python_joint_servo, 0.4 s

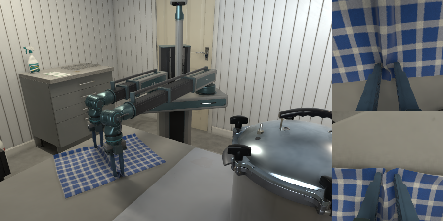R joints 42 68 70 -6 -93 -62, 424 -537 15, -11 -4 -99, -35 94 0, 21. L joints -45 235 238 -5 -88 67, 687 -440 15, 9 4 -100, -37 93 0, 21. Torso joints 522. Camera 1536 -403 597, -92 18 -35, 20 98 -1
right.servo_j([0.728, 0.068, 0.070, -0.105, -1.632, -1.084])
right.gripper.move(0.021)
left.servo_j([-0.787, 0.235, 0.238, -0.090, -1.534, 1.163])
left.gripper.move(0.021)
torso.move(0.522)

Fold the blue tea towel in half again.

right.servo_j([0.731, 0.069, 0.070, -0.107, -1.637, -1.088])
right.gripper.move(0.006)
left.servo_j([-0.791, 0.234, 0.236, -0.092, -1.524, 1.168])
left.gripper.move(0.007)
torso.move(0.520)
